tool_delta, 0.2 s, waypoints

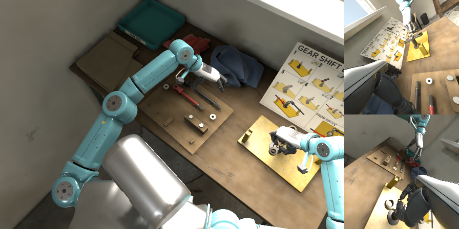R 335 883 308, -4 100 -2, -51 0 86, 1, tips 17 34 107, 19 56 108, 6 44 67. L 97 856 548, 0 100 0, -100 0 9, 96, tips 15 12 123, 21 -106 124, 4 -106 125. Base. Camera 1830, -5 89 45, 100 5 0

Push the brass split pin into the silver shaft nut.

R499501500501509497499t500503499i500497498m500500500 L500500500 B500500500
